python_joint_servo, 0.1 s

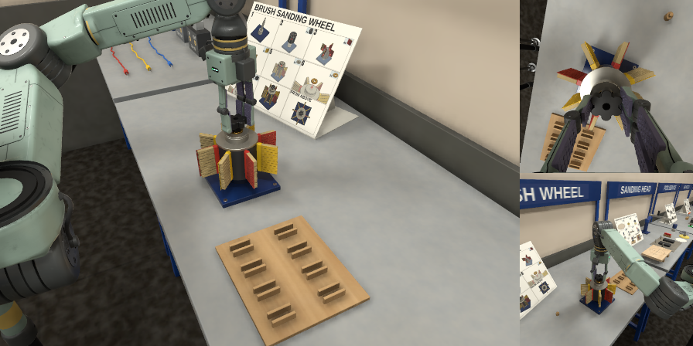R joints -85 112 70 102 64 103 -135, 618 213 1016, 0 0 -100, 93 35 0, 40. Torso joints 600. Base. Camera 367 -442 1396, 34 73 -60, 90 -43 -2
arm.servo_j([-1.487, 1.960, 1.229, 1.783, 1.109, 1.794, -2.350])
arm.gripper.move(0.040)
torso.move(0.600)
base.move(0.000, 0.000, 0.000)

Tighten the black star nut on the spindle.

arm.servo_j([-1.479, 1.929, 1.208, 1.779, 1.124, 1.823, -2.159])
arm.gripper.move(0.024)
